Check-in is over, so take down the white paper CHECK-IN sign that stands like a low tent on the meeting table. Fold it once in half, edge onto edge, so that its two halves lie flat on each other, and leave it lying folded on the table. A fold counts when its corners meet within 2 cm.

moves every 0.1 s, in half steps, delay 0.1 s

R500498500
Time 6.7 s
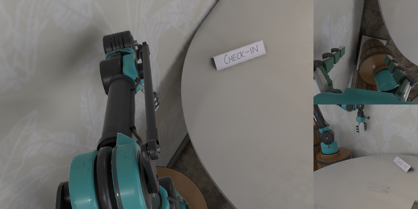C554 R449716406500600500584500445116

R513500510500502500500
R532504527500506500500
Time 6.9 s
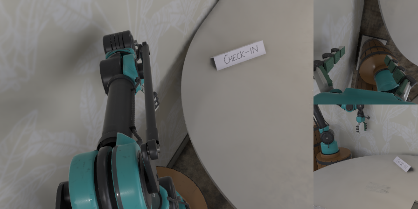C554 R450717407500600500583500445116

R553508548500512500500
R570512564500516500500
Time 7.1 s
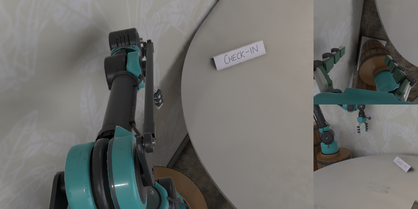C554 R456718412499600500581500441116

R578514571501516498500
R581514573501516498500
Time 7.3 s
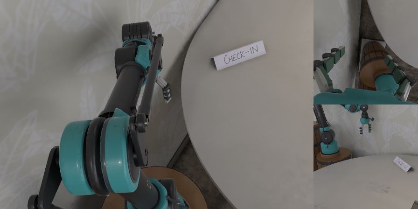C554 R464719420499600500577501437116

R582514571501518498500
R582516571501518498500
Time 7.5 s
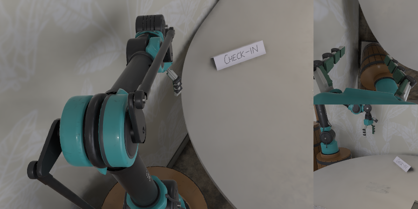C554 R473721428499600500573501432116

R581516573499516497500
R581516573499516497500
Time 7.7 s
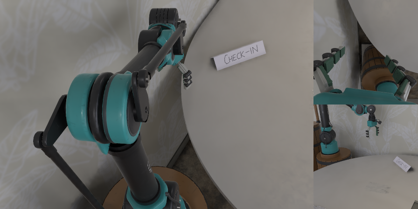C554 R482723435499600500569501427116

R580518572502518496500
R580520570502518496468
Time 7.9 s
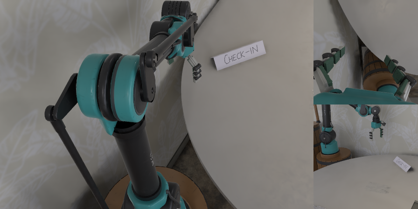C554 R491725443499600500564500423116

R580522570501516498500
R580522572501516498500
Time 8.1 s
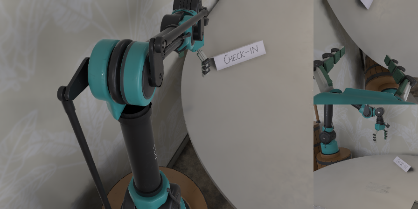C554 R500728451499600499559500419116

R578522571501518498500
R578524571501518498500
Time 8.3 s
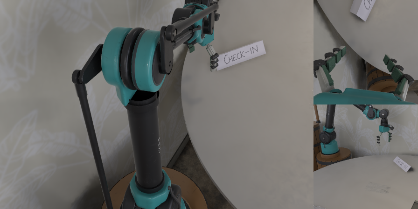C554 R509731459499600499553500415101

R579528570501516498500
R579530570503516499500
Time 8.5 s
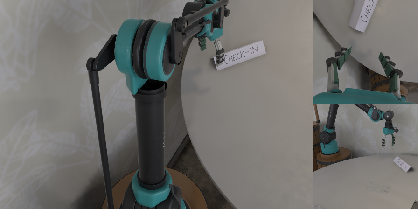C554 R517734467499600499548499412084

R577534569503516499500
R575538568501518498500
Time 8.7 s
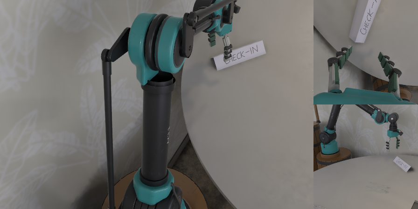C554 R526738474499600500542500409084

R567538560501516498500
R556534551501514498500
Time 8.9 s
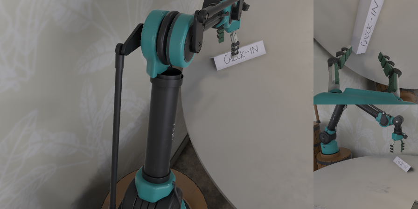C554 R535744483499600499535500406084

R542530538501510498500
R532524527503508499500
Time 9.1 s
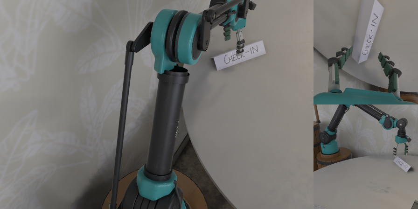C554 R538746486499600499532499405084

R518514514
R507502505501502498500
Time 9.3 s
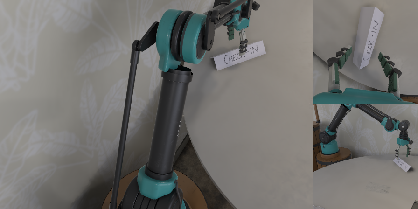C554 R541749488499600500530500405084

hold
R498496499
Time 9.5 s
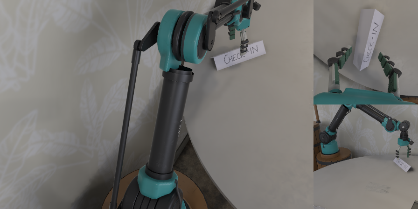C554 R541749488500600500530500405084

hold
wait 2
R497494497
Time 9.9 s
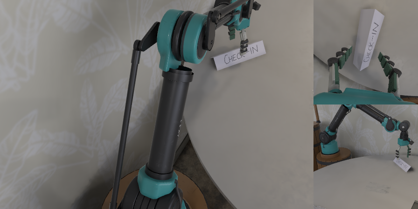C554 R541749488500600500530500405084

hold
R498494499
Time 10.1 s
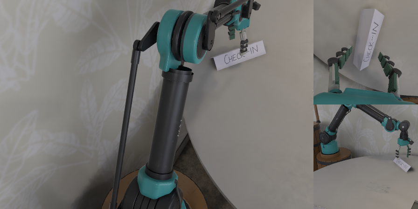C554 R541748488500600500530500405084

hold
hold
R503508499
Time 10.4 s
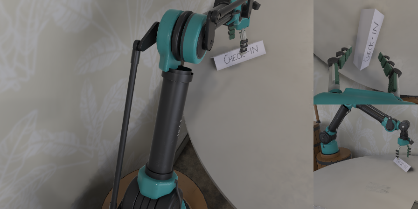C554 R541748488500600500530500405084

R504520502500500500483
R505526502500502500500
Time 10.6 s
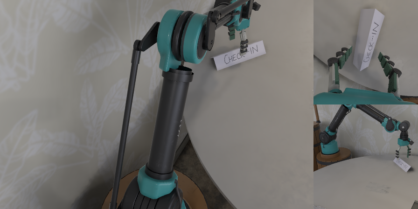C554 R541751488500600500530500405084

R504526502500502500460
R503522499
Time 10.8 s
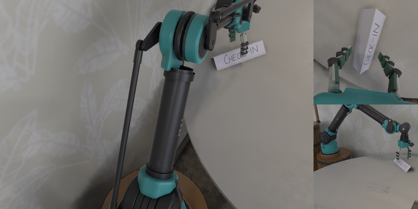C554 R542755489500600500529500404075

R500514500
R498506499
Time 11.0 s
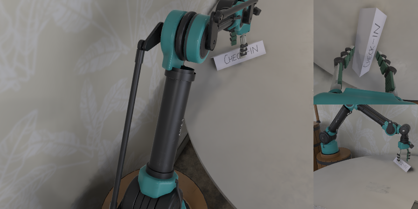C554 R542756489500600500529500404055

hold
hold
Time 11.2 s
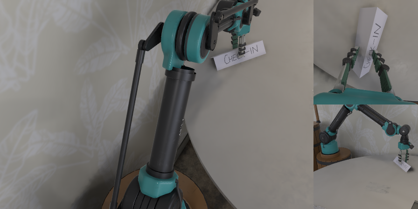C554 R542756489500600500529500404044

R501496498500502500460
R501496498500502500460
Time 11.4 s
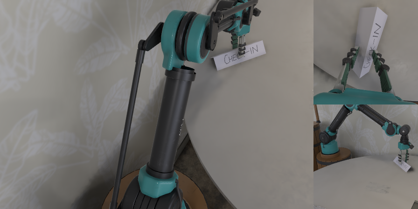C554 R542756489500600499529499404044

R499496497500500500460
R498496499500500500460
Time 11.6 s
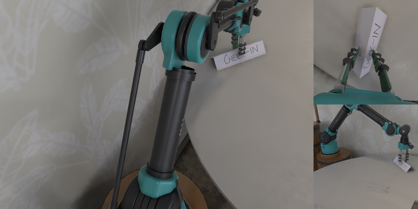C554 R542756488500600499529499404027

R498496499500500500467
hold
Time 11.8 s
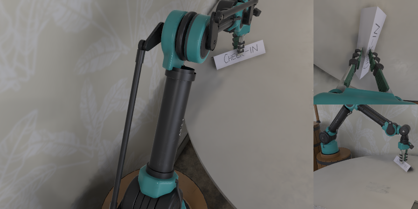C554 R542756489500600499529499404009

hold
hold
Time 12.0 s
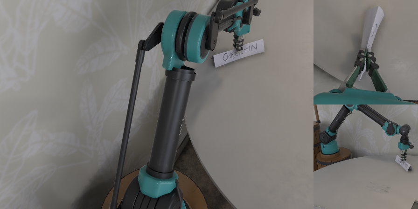C554 R542756489500600499529499404002

R501496498504500500500
R500488496515500505500
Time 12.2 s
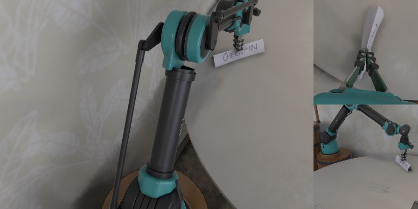C554 R542756489500600500529500404002

R501480494527500508500
R501482492533500510500
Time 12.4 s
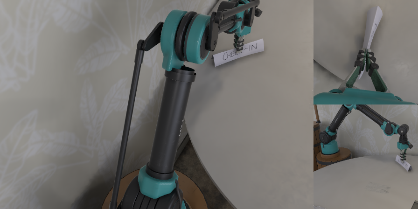C554 R542754488497599510529510405002

R501490492535500511500
R501496492535500511500
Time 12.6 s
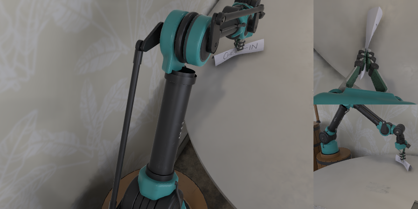C554 R542753487493597522528523407002

R501498492535500511500
R501500494533500510500
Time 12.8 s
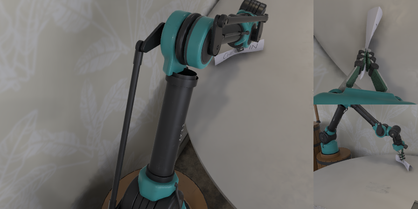C554 R543754487489592537526539412002

R501504494533500510500
R501506494533500510500
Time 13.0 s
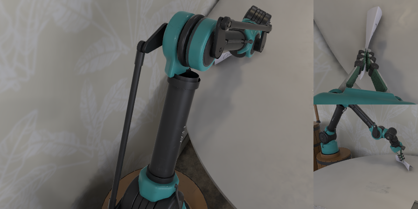C554 R543754486486588545525547416002

R501506494535500511500
R502508496535500509500
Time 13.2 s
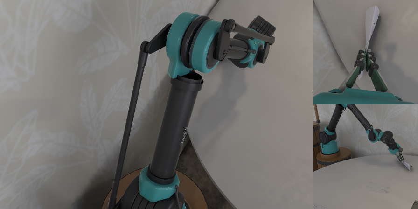C554 R543755486483581556523559422002

R502510496531500509539
R499506497519500506500
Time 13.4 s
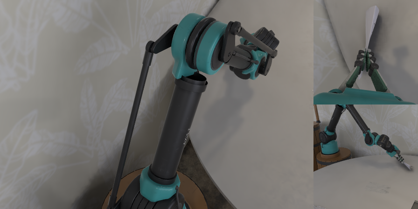C554 R543757486481573566521568430002

hold
hold
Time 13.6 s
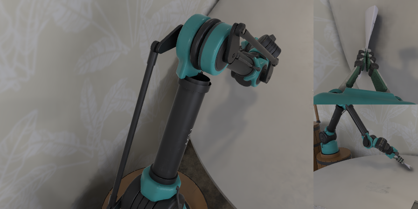C554 R543757485480571568520571432011

hold
hold
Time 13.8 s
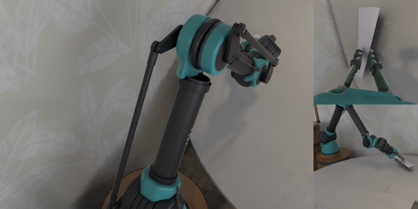C554 R543757485480571568520571432029

hold
hold
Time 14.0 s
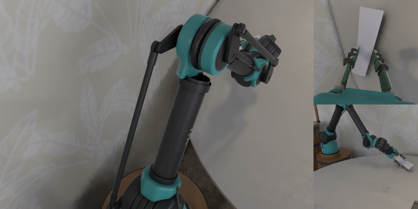C554 R543757485480571568520571432041

R500496496
R504494482
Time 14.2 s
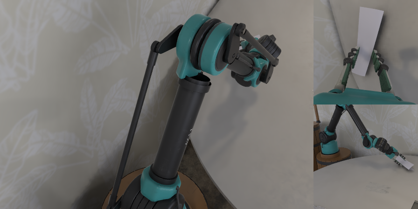C554 R543757485480571568520571432041

R507490468
R511486461493500497500
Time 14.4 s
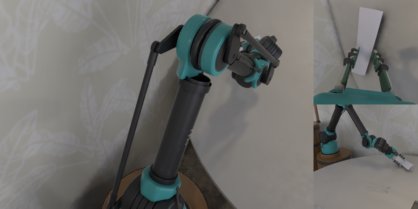C554 R544756482480571568520571432041

R508482462485500495500
R494482469475500493500
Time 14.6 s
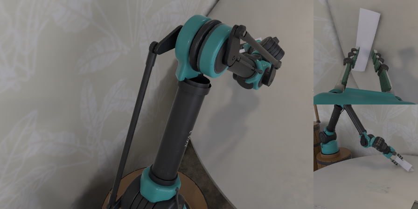C554 R545754477481576562522565427041

R477482479467500490460
R459486489464500488500
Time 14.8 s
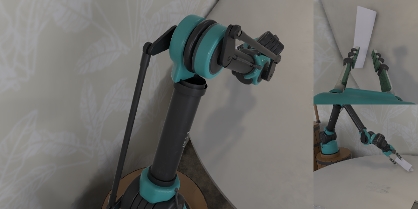C554 R543753475484582554523557421041

R447490496464500488500
R441494500464500488500
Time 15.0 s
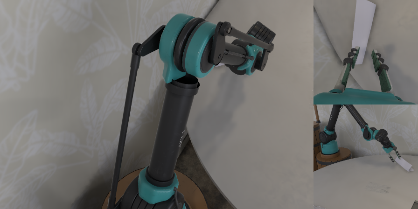C554 R538752475487590542526544414041

R441498505464500488500
R446500509464500488500
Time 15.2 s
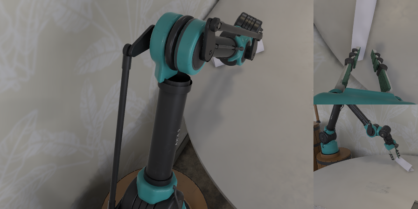C554 R530752476493596526527527408019

R454502510463500490500
R467504510463500490500
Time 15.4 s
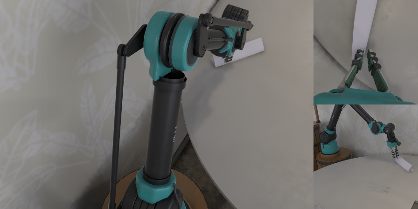C554 R526753476496599516528517405000

R482502512467500490500
R492500508479500493500
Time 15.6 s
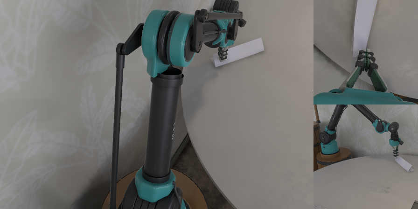C554 R524753478500600503528503404000

hold
hold
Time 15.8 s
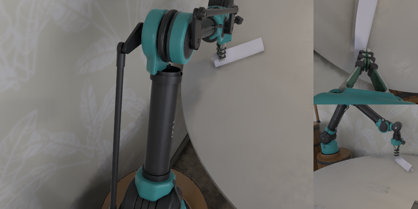C554 R524754478501600500528500404000

hold
hold
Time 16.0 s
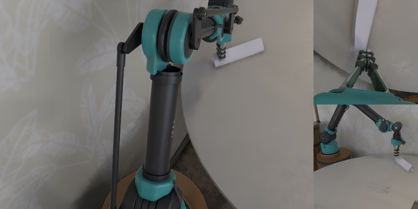C554 R524754478501600500528500404000

hold
R501498498
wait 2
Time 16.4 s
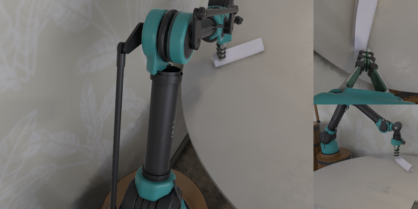C554 R524754478501600500528500404000

hold
R499522502
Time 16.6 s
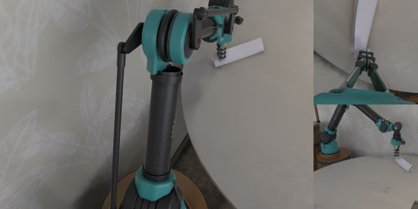C554 R524754478501600500528500404000

R500544504
R501544503
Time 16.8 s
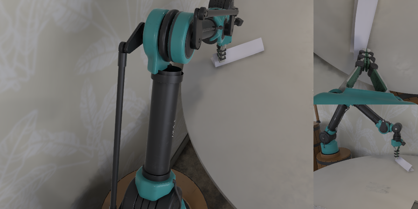C554 R524759479501600500528500404000

R500532500
R499518497
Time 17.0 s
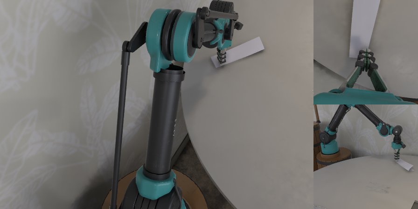C554 R524762479501600500528500404000

R499506497
R499488497
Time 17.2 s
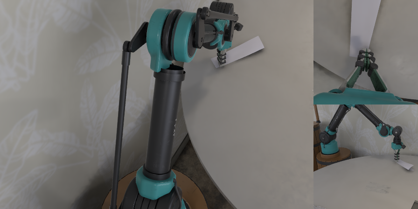C554 R524762479500600500528500404000

R504470500
R527460508
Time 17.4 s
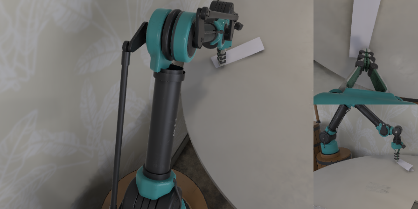C554 R525760479500600500528500404000

R553464514
R572474521
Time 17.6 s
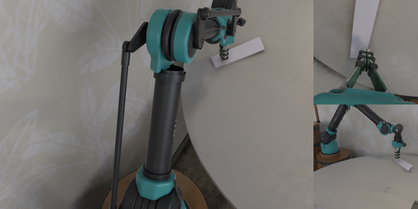C554 R530756481500600500528500404000

R584482524
R587488525
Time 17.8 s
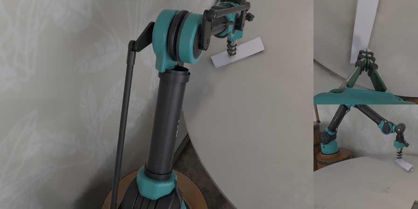C554 R539754483500600500528500404000

R588494523
R587502525
